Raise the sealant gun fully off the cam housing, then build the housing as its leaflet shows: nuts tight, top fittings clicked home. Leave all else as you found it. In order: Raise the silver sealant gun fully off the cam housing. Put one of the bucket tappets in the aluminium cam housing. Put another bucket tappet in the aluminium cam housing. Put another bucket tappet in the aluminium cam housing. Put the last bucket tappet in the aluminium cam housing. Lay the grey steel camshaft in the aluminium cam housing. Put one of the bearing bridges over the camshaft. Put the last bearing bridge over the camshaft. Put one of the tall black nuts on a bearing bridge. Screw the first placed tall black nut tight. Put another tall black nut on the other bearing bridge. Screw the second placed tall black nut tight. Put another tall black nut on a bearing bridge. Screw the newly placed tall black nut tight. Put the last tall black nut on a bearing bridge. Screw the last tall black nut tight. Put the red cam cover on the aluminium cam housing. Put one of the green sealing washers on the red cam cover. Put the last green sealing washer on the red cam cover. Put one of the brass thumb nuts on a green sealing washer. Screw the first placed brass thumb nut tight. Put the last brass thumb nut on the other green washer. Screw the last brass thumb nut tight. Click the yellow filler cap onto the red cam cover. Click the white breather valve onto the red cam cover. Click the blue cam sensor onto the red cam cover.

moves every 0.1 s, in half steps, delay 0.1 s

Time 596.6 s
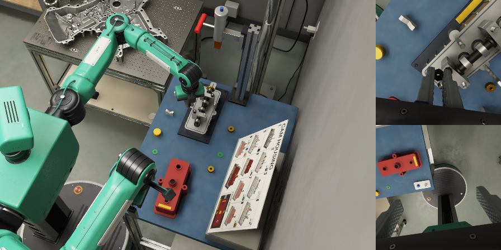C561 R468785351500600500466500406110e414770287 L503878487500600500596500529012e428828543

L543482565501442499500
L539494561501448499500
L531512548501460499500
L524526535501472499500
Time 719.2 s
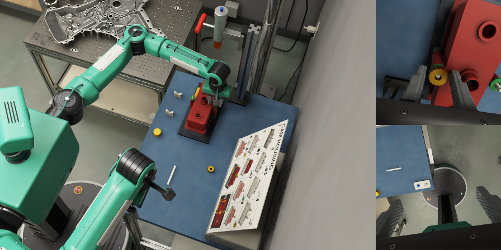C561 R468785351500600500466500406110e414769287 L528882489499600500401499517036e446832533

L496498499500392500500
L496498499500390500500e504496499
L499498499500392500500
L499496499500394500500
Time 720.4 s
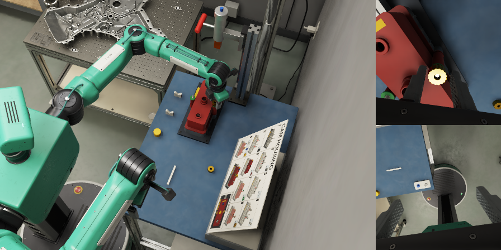C561 R468785351500600500466500406110e414769287 L529882489500600499557499418036e446832533

L499496499500392500500
L497498497500392500500
L496498499500392500500
L497496500501392499500e504494499
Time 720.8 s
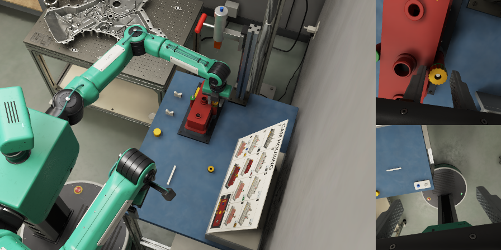C561 R468785351500600500466500406110e414769287 L529882489500600500599500483036e446833533

L497496500501392499500
L499496499500398500500
L497498500500436500500
L499498499500476500500
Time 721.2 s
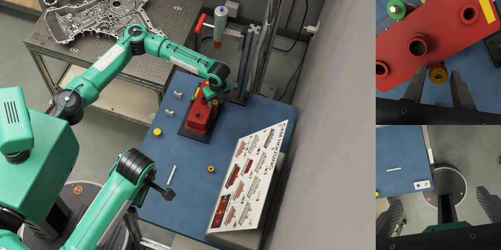C561 R468785351500600500466500406110e414770287 L528882489500600500584500554036e446832533

hold
hold
L496496499500544497464
L499498499499588499500
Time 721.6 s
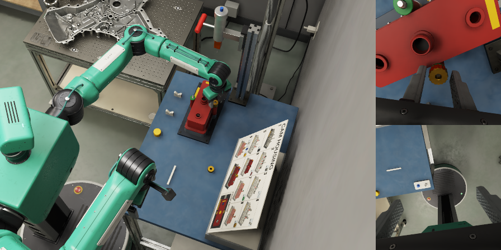C561 R468785351500600500466500406110e414770287 L529882489500600500584500555036e447832533

L497498500500606500500
L499498499500606500500
L499498499500608500500
L497498497500610500500
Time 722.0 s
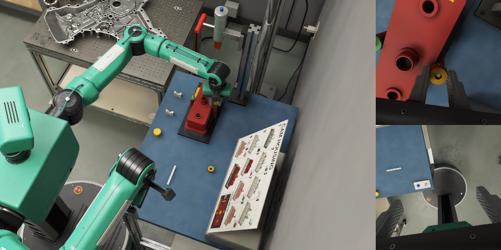C561 R468785351500600500466500406110e414770287 L528882489500600500598500482026e446833533

L497498497501610499500e504492499
L497498497500610500500
L497498497500608500500
L497498497499608499500
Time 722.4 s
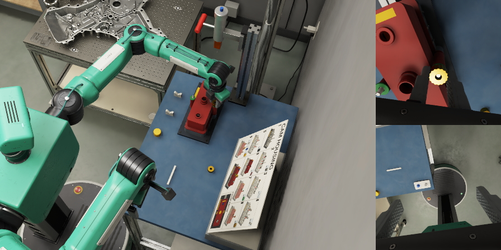C561 R468785351500600500466500406110e414769287 L528882489500600500557500418025e446832533

L497498497499610499500
L497498497500610500500
L497498497500608500500
L499498496499608499500
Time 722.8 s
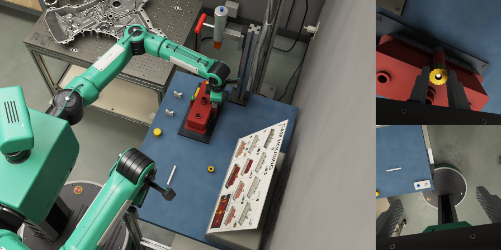C561 R468785351500600500466500406110e414769287 L528882489500600500482500402025e446832533

L499498496500608500500
L497498497500608500500
L497498497500608500500e504494499
L497498497500610500500
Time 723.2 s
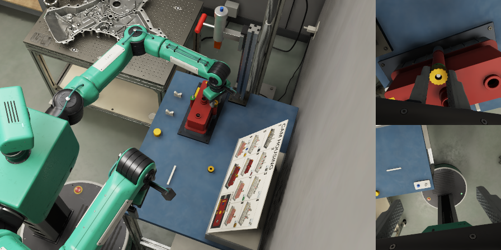C561 R468785351500600500466500406110e414769287 L528882489499600500418500443025e446833533

L497498497499610501500
L497498494499608501500
L497498494500608500500
L497498494500608500500
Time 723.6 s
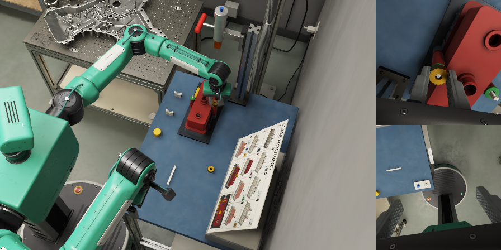C561 R468785351500600500466500406110e414770287 L528882489499600500402499518025e446832533

L496498496499610501500
L496498496500608500500
L496498496500610500500e506496497
L496498496500610500500
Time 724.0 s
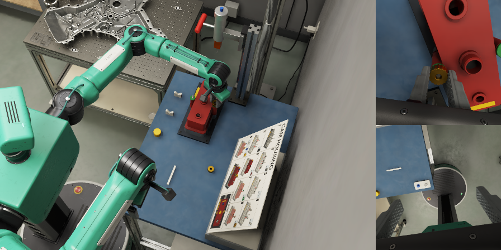C561 R468785351500600500466500406110e414770287 L528882489500600501443499582025e446833533

L496498496500608500500
L496498496500600500500
L494498497500566500500
L494498497500520500514
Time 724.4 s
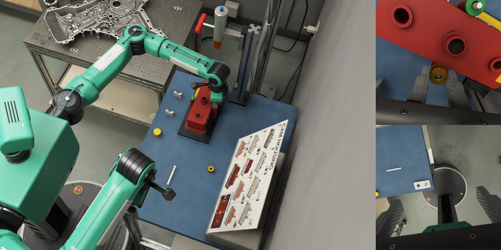C561 R468785351500600500466500406110e414769287 L529882489501600501513499599025e446832533

L496496499501460501511
L496496499500416500500
L499498499500394500500
L497500500500390500500e506496497
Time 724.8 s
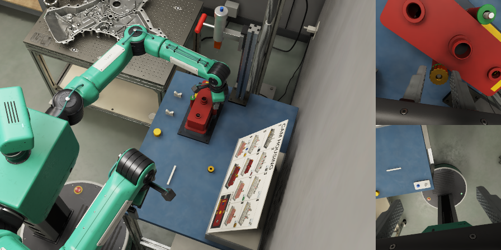C561 R468785351500600500466500406110e413769287 L528882489500600501478499598036e446833533

L499498499500392500500
L497496497500392500500
L496498499500392500500
L496496499500392500500
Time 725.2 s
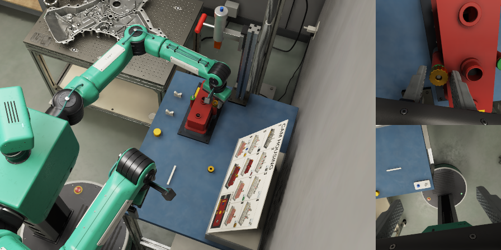C561 R468785351500600500466500406110e414769287 L528883489499600500416499554036e447832533

L496496499500392500500
L497498497500392500500
L499498499500392500500e504494499
L499496499500392500500
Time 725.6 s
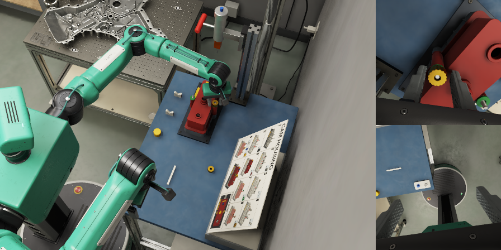C561 R468785351500600500466500406110e414769287 L528883489499600500402499478036e446833533

L497496500500392500500
L496498499500390500500
L496498499500392500500
L499498499500392500500
